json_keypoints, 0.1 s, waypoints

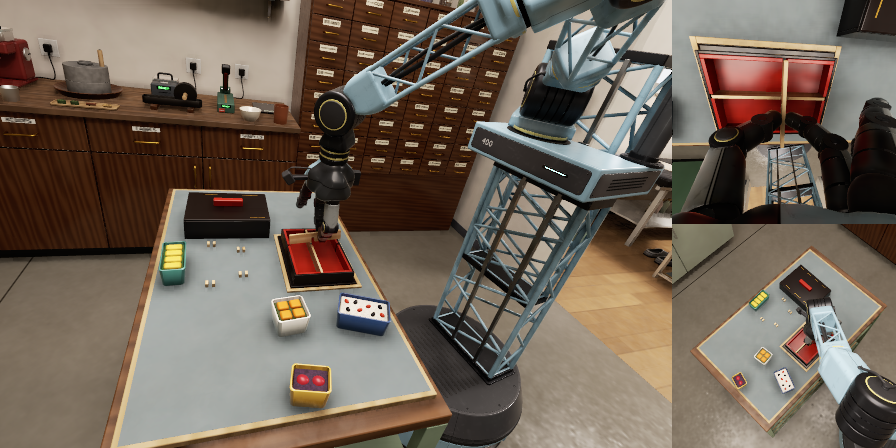R 663 -26 85, -4 -7 -100, -18 -98 8, 1, tips 0 -14 176, 30 111 168, 0 10 178, -30 112 167. Camera 1006 586 497, -46 -74 -49, -88 44 16
{"arm": {"points": [667.6, -16.9, 204.2, 665.3, -15.5, 83.8, 661.4, -36.3, 85.5], "thumb": [0.0, -14.3, 176.2], "index": [30.3, 110.8, 168.3], "middle": [0.0, 10.1, 178.4], "ring": [-30.3, 111.5, 167.3]}}

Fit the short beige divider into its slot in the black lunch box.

{"arm": {"points": [666.4, -16.3, 201.7, 665.0, -15.7, 81.3, 661.3, -35.3, 82.9], "thumb": [0.0, -11.0, 175.1], "index": [30.3, 116.4, 163.5], "middle": [0.0, 4.6, 176.4], "ring": [-30.3, 111.4, 167.3]}}
